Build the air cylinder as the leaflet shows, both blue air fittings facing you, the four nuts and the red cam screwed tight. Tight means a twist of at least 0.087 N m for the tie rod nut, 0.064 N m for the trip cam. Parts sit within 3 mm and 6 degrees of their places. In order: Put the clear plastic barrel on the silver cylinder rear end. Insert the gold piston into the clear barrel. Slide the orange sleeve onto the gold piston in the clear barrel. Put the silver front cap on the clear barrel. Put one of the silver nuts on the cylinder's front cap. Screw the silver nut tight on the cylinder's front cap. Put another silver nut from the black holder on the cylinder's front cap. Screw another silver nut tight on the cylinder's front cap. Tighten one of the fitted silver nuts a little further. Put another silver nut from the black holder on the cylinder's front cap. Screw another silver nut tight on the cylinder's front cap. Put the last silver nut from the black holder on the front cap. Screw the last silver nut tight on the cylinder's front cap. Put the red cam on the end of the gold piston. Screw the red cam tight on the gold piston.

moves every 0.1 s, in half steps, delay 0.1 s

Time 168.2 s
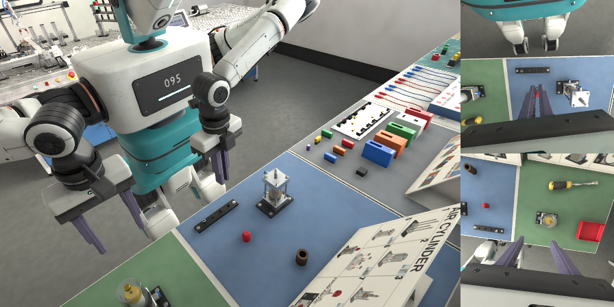C540 R431617323501600499424500435072e358554312 L483629373500600500562500579009e533532420

L597502509502406499500e522484554
L595500506502408499500e516484549
L587498507502414499500
L580500508502426499500
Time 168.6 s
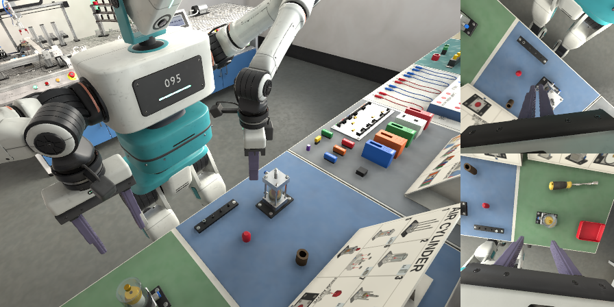C540 R431617323501600499424500435072e358554312 L504628374499600500494500600009e539529433

L566506506500442497500
L548514505500458497500
L531524503499474498500
L517532502500488500500
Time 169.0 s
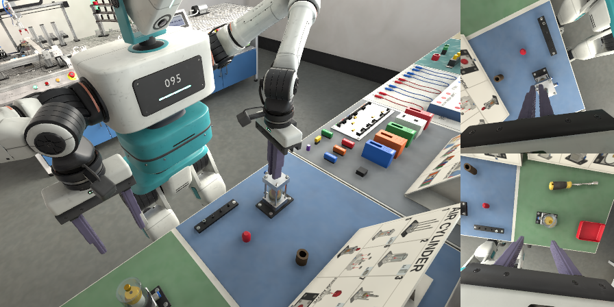C540 R431617323501600499424500435072e358554312 L518631375500600500455500589009e542529439

L506526501500496500500
L500512500
hold
L500500500
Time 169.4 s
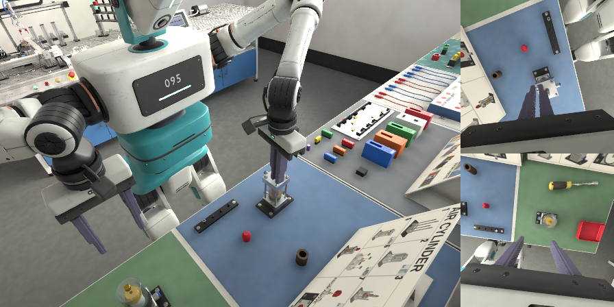C540 R431617323501600499424500435072e358554312 L519635375500600500452500588009e543531438

hold
hold
hold
L500502500500494500500
L500506500500486500500
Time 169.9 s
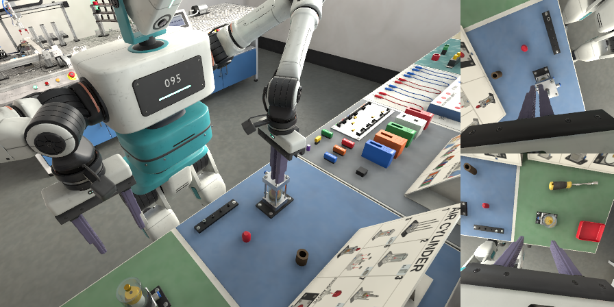C540 R431617323501600499424500435072e358554312 L519635375500600500452500588009e543531438

L500508500500480500500
L500510503500478500500
L500510503500478500500
L501510502500478500500
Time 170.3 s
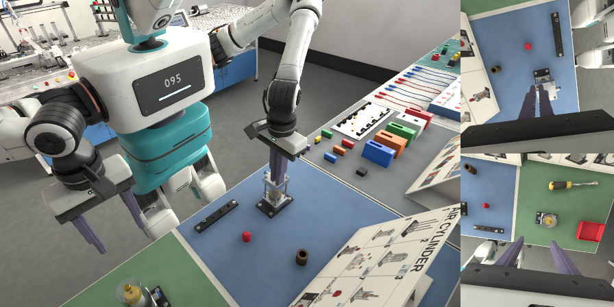C540 R431617323501600499424500435072e358554312 L519637375500600500439500579009e542531437

L500508500500478500500
L500506500500478500500
L500504500500482500500
L500504500
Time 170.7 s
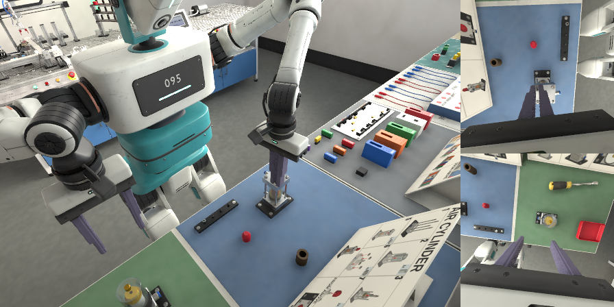C540 R431617323501600499424500435072e358554312 L520639375500600500427500568009e542530436

hold
L498502501
L500502500
L502502499
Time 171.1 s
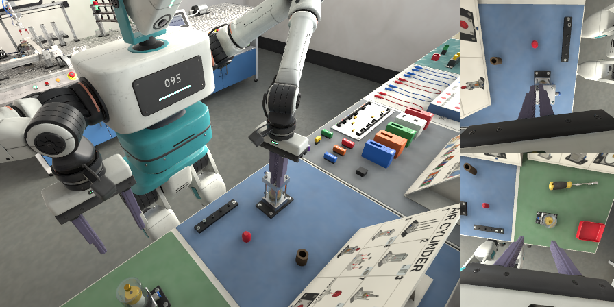C540 R431617323501600499424500435072e358554312 L520639375500600500425500566009e541530436

L502502499
L503502500
L501500502
L498500501
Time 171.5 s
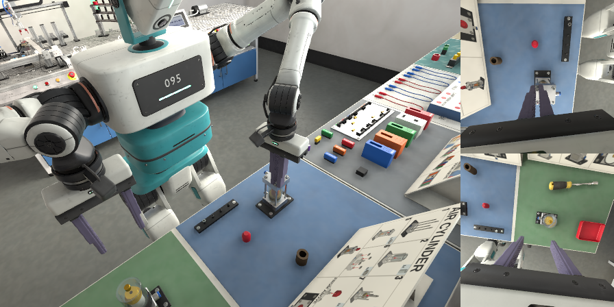C540 R431617323501600499424500435072e358554312 L520640375500600500425500567009e542531435

L497502500
L499504498
L500504500
L500504500
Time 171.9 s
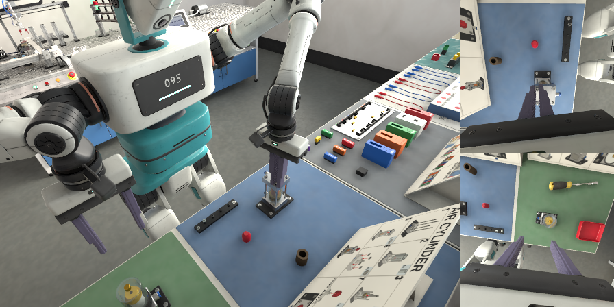C540 R431617323501600499424500435072e358554312 L520640375500600500425500567009e541531435

L500506500
hold
L501508502
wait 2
L501508502500548500500
L500508503500596500500
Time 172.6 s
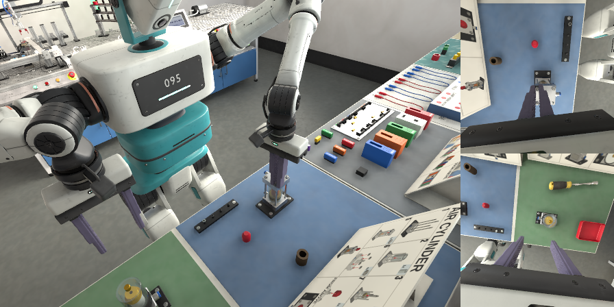C540 R431617323501600499424500435072e358554312 L520640375500600500429500570009e542531435

L500506503500614500500e532546511
L501506502502616499500
L501506502503616500500
L501506502501616502500
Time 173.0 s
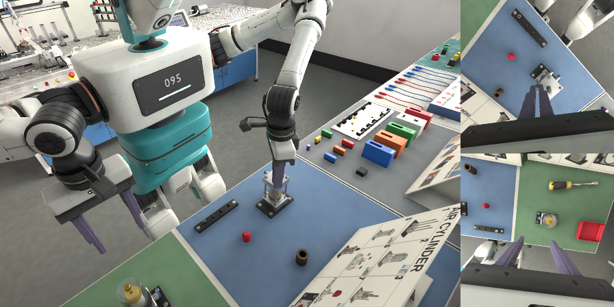C540 R431617323501600499424500435072e358554312 L519640376500600500506500600009e547538438

L501506502500616500500
L501506502500614500500
L501506502500614500500e508518504
L501506502500616500500
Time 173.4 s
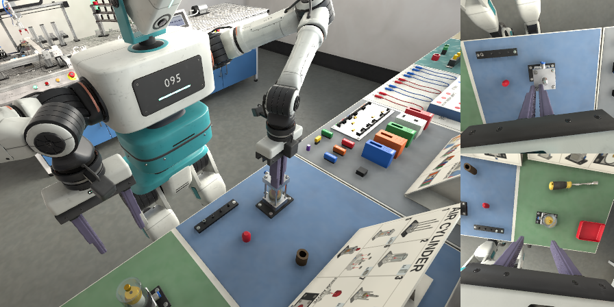C540 R431617323501600499424500435072e358554312 L519640378500600500580500560009e550544439

L500506500500616500500
L500506500502616499500
L500506500500616500500e506516501
L500506500501616502500
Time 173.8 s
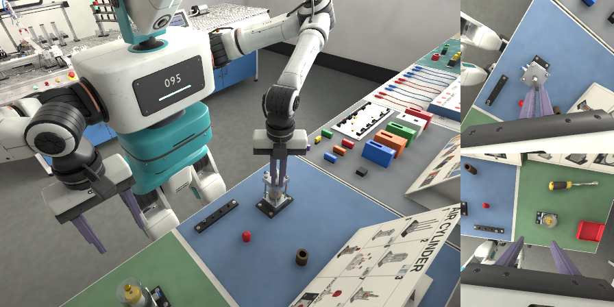C540 R431617323501600499424500435072e358554312 L521640379501600500597499477009e552547440

L500508500500616500500
L498508501500616500500
L500508500500616500500e504512502
L500508500501616502500e503510500
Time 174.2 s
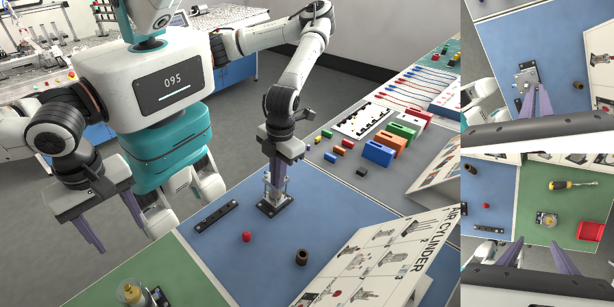C540 R431617323501600499424500435072e358554312 L522640378501600499545499411009e553551441

L500506500500616500500e504514502
L500506500500614500500
L500506500500614500500
L500506500500616500500e504512502
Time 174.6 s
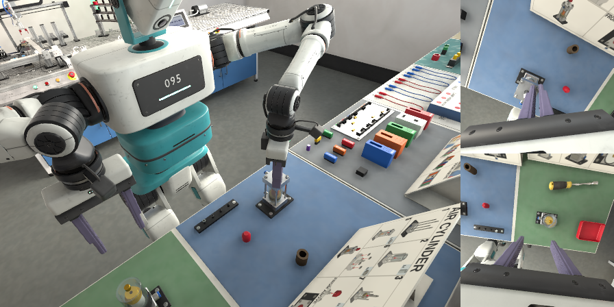C540 R431617323501600499424500435072e358554312 L523640376500600500461500408009e554553441

L500506500500616500500
L500506500500616500500
L500508500500616500500e503510500
L500508500500608500500
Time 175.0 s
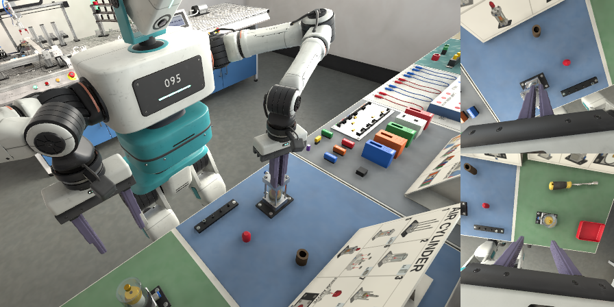C540 R431617323501600499424500435072e358554312 L522640375500600500404499471009e555556442

L500508500500568500500
hold
L500508500500504500500
hold
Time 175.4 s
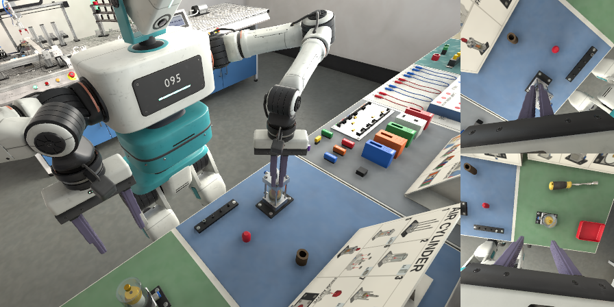C540 R431617324501600499424500435072e358554312 L521640375500600500401500511009e555557442

L500500500
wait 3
L500500500500500500514
L500500500500500500507
hold
hold
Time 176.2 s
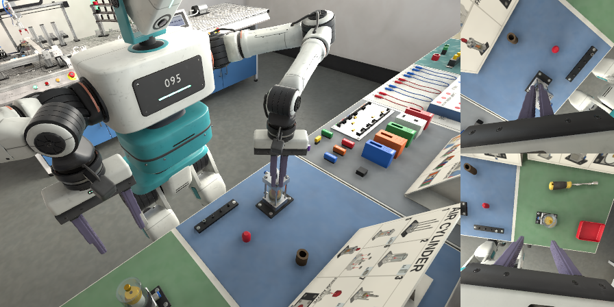C540 R431617323501600499424500435072e358554312 L521640375500600500401500511009e555557442

hold
hold
L500500500500496500500
L500504500500464500500
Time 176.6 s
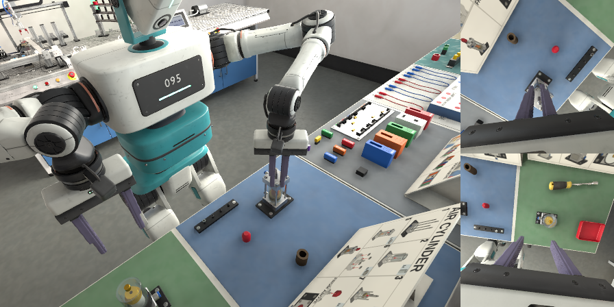C540 R431617323501600499424500435072e358554312 L521640375500600500401500511016e555557442

L500506500500422500500
L500504500500398500500e498492497
L501502502500392500500
L501500502500392500500
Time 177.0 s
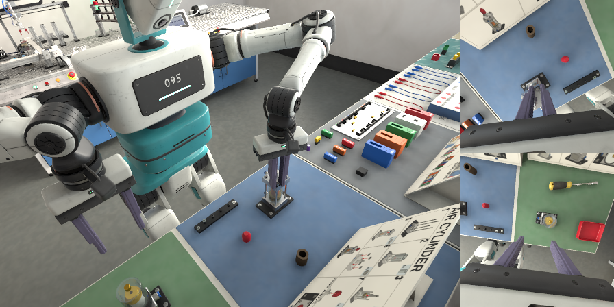C540 R431617323501600499424500435072e358554312 L522641375500600500407500462016e555556442

L501500502501392502500e497488500
L500500500500392500500
L499500498500392500500
L500500500500392500500
